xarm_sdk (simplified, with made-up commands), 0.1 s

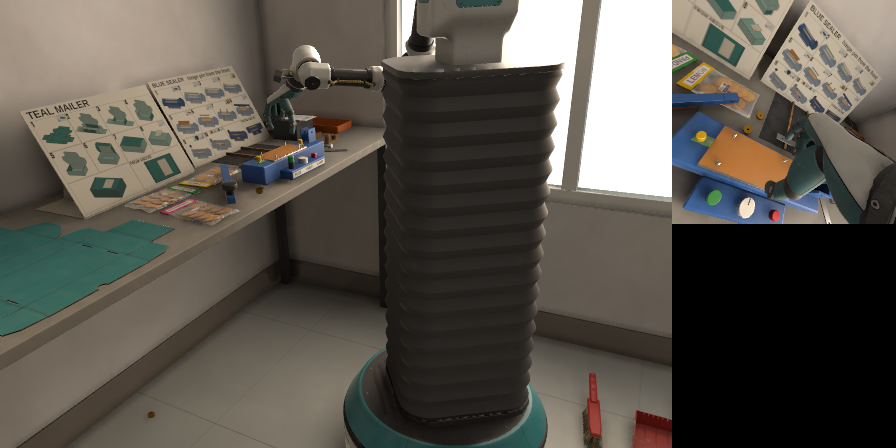R 391 -431 911, 0 -1 -100, 73 -68 1, 47, tips 15 3 124, 15 86 121, 6 43 74, -10 40 66, -22 39 59. Base. Camera 395 1231 1277, -9 -92 -38, -99 11 -5
arm.set_servo_cartesian([390.8, -430.8, 911.0, 179.7, 0.1, 47.0])
arm.set_gripper_position(415)
arm.move_thumb(15.1, 2.8, 123.5)
arm.move_index(14.5, 86.3, 120.7)
arm.move_middle(6.3, 43.1, 74.4)
arm.move_ring(-10.1, 40.0, 66.0)
arm.move_little(-21.7, 39.3, 59.4)
base.move(0.0, 0.0, 0.0)

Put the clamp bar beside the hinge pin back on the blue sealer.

arm.set_servo_cartesian([367.9, -460.5, 914.6, 179.7, 0.1, 38.5])
arm.set_gripper_position(275)
arm.move_thumb(16.1, 15.8, 107.5)
arm.move_index(16.5, 75.3, 107.7)
arm.move_middle(6.3, 43.1, 74.3)
arm.move_ring(-10.2, 40.5, 65.6)
arm.move_little(-21.1, 39.1, 59.1)
